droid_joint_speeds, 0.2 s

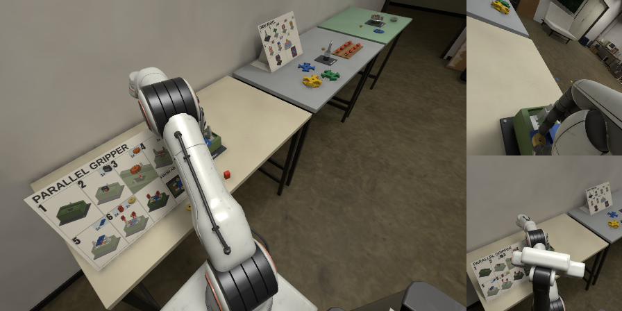R joints 18 46 70 -68 103 95, 606 -334 98, -4 -5 -100, -70 -71 6, 6, tips 18 47 176, 23 85 177, 9 64 89, -15 61 79, -31 60 72. Torso joints 511. Base. Camera -5 97 756, 45 -50 -74, -74 -67 0

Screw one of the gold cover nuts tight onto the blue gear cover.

[0.04, 0.24, -0.42, -0.07, 0.56, 0.00, 1.00, 0.000, 0.000, 0.000, 0.000, 0.000, 0.000, 0.000, 0.000, 0.000, -0.003, 0.005, 0.001, 0.000, 0.000, 0.000, 0.000, 0.000, 0.000, 0.00]
